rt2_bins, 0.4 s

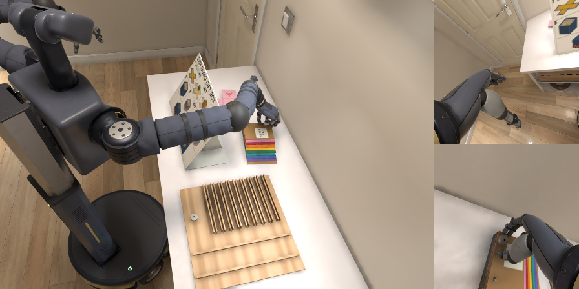R 692 -341 57, 0 0 -100, 57 -82 0, 39, tips 14 20 124, 24 74 125, 6 75 126, -10 41 62, -21 39 56. L 317 374 282, 0 0 -100, -100 0 0, 96, tips 15 12 123, 21 -106 124, 4 -106 125, -13 -107 122, -28 -104 102. Base. Camera -168 -729 1002, 50 38 -78, 66 -75 6

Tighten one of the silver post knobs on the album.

0 128 128 129 128 128 182 150 128 128 128 128 128 128 128 128 128 128 128 130 128 128 130 128 128 128 128 128 128 0 128 128 128 128 128 128 128 128 128 128 128 128 128 128 128 128 128 128
